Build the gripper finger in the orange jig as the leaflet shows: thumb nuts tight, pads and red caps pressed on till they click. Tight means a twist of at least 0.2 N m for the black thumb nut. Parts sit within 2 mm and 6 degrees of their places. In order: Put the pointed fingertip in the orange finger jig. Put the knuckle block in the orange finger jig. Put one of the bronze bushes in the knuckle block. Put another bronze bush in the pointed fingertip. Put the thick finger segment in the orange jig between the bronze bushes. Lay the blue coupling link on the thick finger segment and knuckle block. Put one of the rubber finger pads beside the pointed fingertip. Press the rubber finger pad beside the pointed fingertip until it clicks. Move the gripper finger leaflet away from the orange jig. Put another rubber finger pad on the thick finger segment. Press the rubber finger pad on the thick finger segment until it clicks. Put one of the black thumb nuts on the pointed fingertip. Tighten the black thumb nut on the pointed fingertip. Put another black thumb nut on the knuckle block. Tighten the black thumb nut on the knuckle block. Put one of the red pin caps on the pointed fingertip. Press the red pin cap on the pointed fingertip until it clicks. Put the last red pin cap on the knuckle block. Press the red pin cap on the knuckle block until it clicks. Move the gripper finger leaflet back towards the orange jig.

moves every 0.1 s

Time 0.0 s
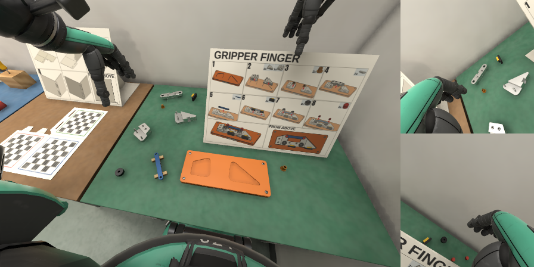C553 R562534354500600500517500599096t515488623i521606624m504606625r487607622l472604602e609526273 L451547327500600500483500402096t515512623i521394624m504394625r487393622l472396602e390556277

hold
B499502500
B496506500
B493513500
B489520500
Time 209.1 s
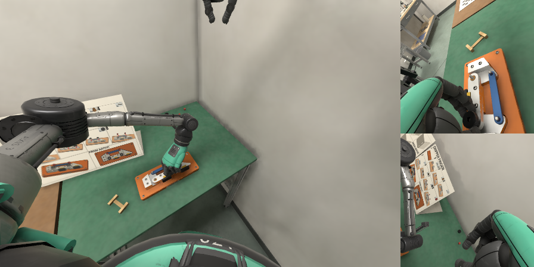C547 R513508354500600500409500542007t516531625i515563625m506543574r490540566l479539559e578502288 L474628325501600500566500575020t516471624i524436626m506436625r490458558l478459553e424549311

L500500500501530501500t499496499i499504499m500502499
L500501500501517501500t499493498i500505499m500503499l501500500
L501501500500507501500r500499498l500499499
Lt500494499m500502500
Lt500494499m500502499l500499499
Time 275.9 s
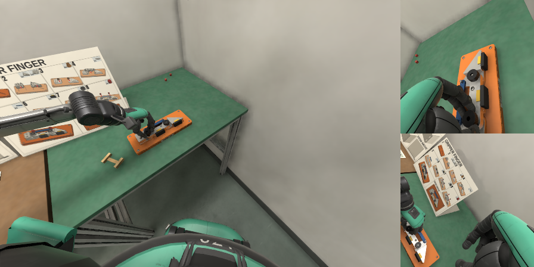C551 R492506349500600500409500542007t515531625i515563625m506543574r490540566l479539559e564497287 L449599336499600499452499412018t516469624i524435625m506435625r490460560l479461554e377533258

L499501500500543499500t499489497m500507498r500499497l500499498
L499501500500543499500t499490497i499505499m500506498l500499498
L500501500500545500500
L500501500500548500500t499491498i499504499r500499499l500499499
L500501500499552499500l500499499e513503537
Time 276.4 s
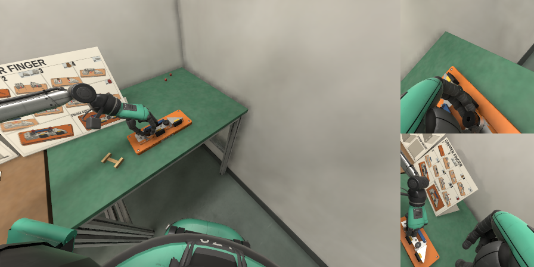C551 R492506349500600500409500542007t515531625i515563625m506543574r490540566l479539559e564497287 L449599336499600500405499470019t516470624i524436625m506436625r490459557l478459552e379534265

L500501500499556499500m500505498r500499499
L500501500499559500500r500499499
L501501500499560500500t499492498e528502548
L501501500499560500500r499498499
L501501500499560501500
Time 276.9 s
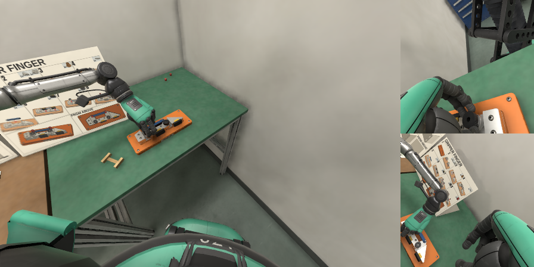C551 R492506349500600500409500542007t515531625i515563625m506543574r490540566l479539559e564497287 L449599336500600500423500564019t515470624i524436625m506436624r490458556l478458551e390535286

L501501500499556501500e531500534
L501500500499549501500
L501500500499536501500
L501500500499522501500
L500500500500511501500
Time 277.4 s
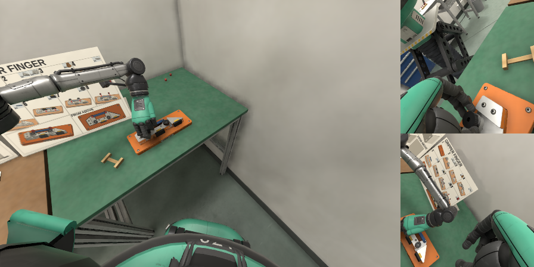C551 R492506349500600500409500542007t515531625i515563625m506543574r490540566l479539559e564497287 L449599337499600500484500599019t515470624i524436625m506436624r490457556l478458551e401535297

L500500500500504500500
hold
hold
L500499500500497500500t500493498i500502499m500503499
L500498500500491500500t500498500i500501500m500501500
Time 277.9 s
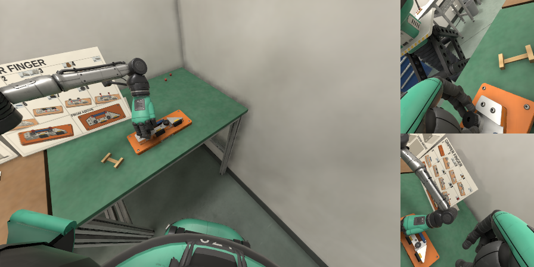C551 R492506349500600500409500542007t515531625i515563625m506543574r490540566l479539559e564497287 L449599337500600500487500599019t515470624i524436625m506436624r490457556l478458551e401535298

L500498499500479500500t500501500i500499500m500499500
L500498499500466500500t500502500i500499500e484498486
L500499499500453500500t500502500i500498500m500498500
L499499499500445500500t500502500i500497500m500498500
L499499499500442500500i500498500
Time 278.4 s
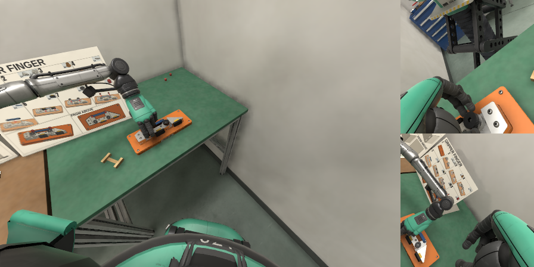C551 R492506349500600500409500542007t515531625i515563625m506543574r490540566l479539559e564497287 L449598337499600500431499572025t515473624i524433625m506433625r490457556l478458551e392535288

L499499499501441500500r500501501l500501501
L500500499501441499500t501502500m500499500r500501502
L500500499501441499500i500499500r500502506l501502505
L500500499501444499500t500501500m500499500r500501504l501501504
L500499499501448499500r500501507
